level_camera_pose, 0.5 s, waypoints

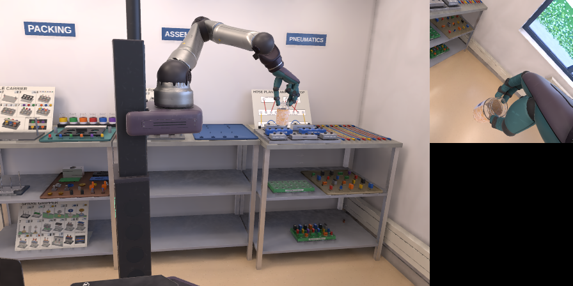R 268 154 1226, -1 100 0, 95 1 31, 30, tips 15 22 124, 24 67 126, 6 66 125, -10 42 56, -22 42 51. Base. Camera 472, 1 25 97, 100 -3 0
R567538557499600500595501531030t500500500i500500500m500500500r500500500l500500500 B500500500

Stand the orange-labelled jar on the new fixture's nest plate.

R567538557499600500595501531015t502518496i498489497m500493498 B496544645
